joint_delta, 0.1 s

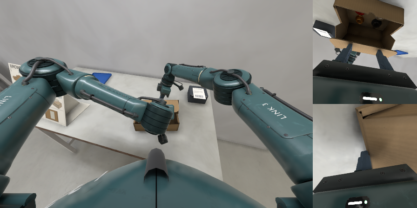R joints 87 1 -114 34 126 -74 -62, 588 -25 75, -14 26 -96, -99 0 14, 0. L joints 92 13 -100 126 42 -101 112, 414 -2 198, 75 0 -66, 0 100 0, 72. Torso joints 399. Base. Head 0 45. Camera 111 0 529, 71 0 -71, 0 -100 0

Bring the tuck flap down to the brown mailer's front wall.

R497499500497500501498500 L470496467497459507518500 T502 B500500500
